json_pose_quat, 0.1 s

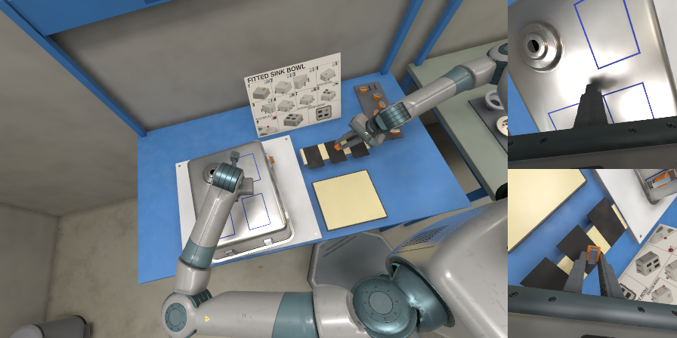R 531 -107 89, 33 35 -88, 85 30 44, 23. L 532 379 188, 17 4 -98, -46 -88 -12, 0. Base. Camera 221 351 1018, 40 -9 -91, -49 -86 -13
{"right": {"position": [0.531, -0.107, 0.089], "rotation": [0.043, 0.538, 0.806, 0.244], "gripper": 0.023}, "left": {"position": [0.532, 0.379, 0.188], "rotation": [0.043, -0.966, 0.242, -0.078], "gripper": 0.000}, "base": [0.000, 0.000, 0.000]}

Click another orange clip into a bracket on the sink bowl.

{"right": {"position": [0.494, -0.035, 0.090], "rotation": [-0.047, 0.600, 0.740, 0.300], "gripper": 0.000}, "left": {"position": [0.534, 0.376, 0.170], "rotation": [0.039, -0.966, 0.242, -0.080]}, "base": [0.000, 0.000, 0.001]}
